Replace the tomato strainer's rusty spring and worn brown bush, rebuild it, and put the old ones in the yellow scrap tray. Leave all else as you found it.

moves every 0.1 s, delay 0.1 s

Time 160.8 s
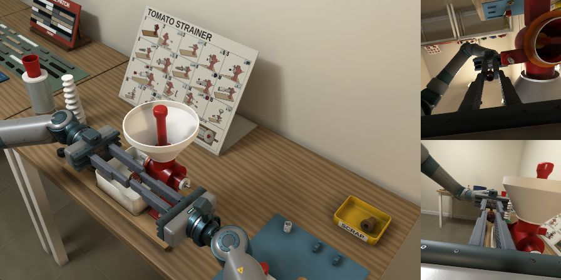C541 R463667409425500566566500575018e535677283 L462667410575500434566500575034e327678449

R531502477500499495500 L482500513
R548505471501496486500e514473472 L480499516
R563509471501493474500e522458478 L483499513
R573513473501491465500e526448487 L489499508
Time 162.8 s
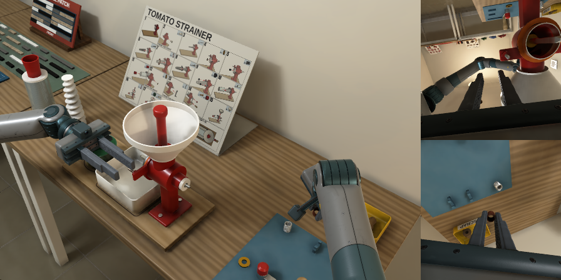C541 R571697413517587546454466582017e549643298 L455667416575500434566500575034e321676449

R567516535501489457500
R554512529501491464500
R536508521501494474500
R519504512501496485500
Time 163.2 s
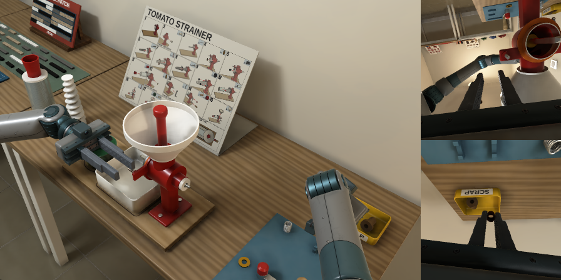C541 R594703424549572550435492575017e547648306 L455667416575500434566500575034e321676449

R507501506
hold
hold
hold
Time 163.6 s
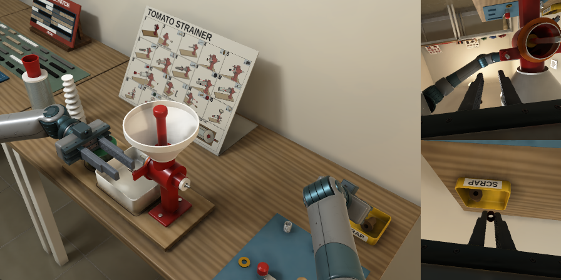C541 R599704427556565552432500573017e546650308 L455667416575500434566500575034e321676449

hold
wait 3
R498498500
hold
hold
